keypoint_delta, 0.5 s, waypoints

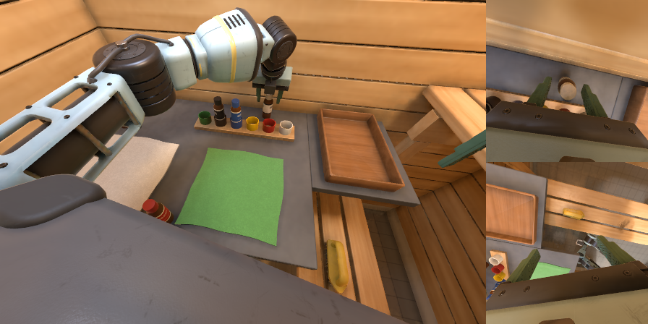R 329 196 85, 0 100 0, 26 0 -97, 110. L 92 340 521, 6 94 33, 98 0 -18, 58. Base. Head 20 54. Camera 1218, 0 81 58, 100 0 0

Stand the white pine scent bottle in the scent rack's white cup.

R500500500 L501525499501499500501499501
